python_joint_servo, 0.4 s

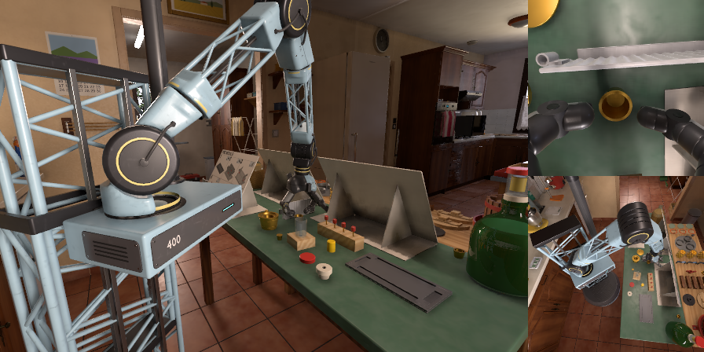R joints -50 42 24 113 -23 27 45, 257 583 837, -7 7 -99, 72 69 0, 41, tips 0 -33 158, 30 125 157, 0 31 160, -30 122 160. Torso joints 505. Base. Camera 492 -394 1210, -36 91 -21, 93 36 -3
arm.servo_j([-0.874, 0.739, 0.413, 1.969, -0.405, 0.468, 0.780])
arm.gripper.move(0.041)
arm.move_thumb(0.000, -0.033, 0.158)
arm.move_index(0.030, 0.125, 0.157)
arm.move_middle(0.000, 0.031, 0.160)
arm.move_ring(-0.030, 0.122, 0.160)
torso.move(0.505)
base.move(0.000, 0.000, 0.000)

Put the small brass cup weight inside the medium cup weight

arm.servo_j([-0.888, 0.757, 0.398, 1.967, -0.412, 0.448, 0.787])
arm.gripper.move(0.028)
arm.move_thumb(0.000, -0.027, 0.158)
arm.move_middle(0.000, 0.025, 0.160)
arm.move_ring(-0.030, 0.124, 0.157)
